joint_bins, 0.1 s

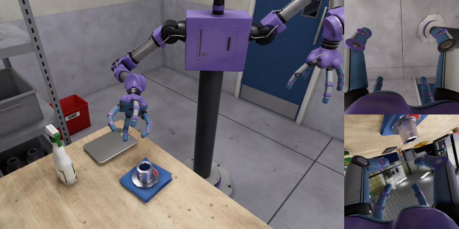R joints -5 54 124 32 -49 28, 663 -393 190, 94 4 -33, 29 40 87, 100, tips 0 -59 179, 60 0 179, 0 60 179, -60 0 179. L joints -1 137 118 -70 81 -93, 444 406 299, 0 0 -100, 0 -100 0, 195, tips 0 110 179, 110 0 179, 0 -110 179, -110 0 179. Camera 1447 -177 816, -82 -4 -57, -5 100 0

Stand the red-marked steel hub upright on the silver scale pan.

138 119 126 143 106 120 130 128 128 128 128 128 128 128 128 128 128 128 128 128 128 128 128 128 128 255 128 128 128 128 128 128 128 128 128 128 128 128
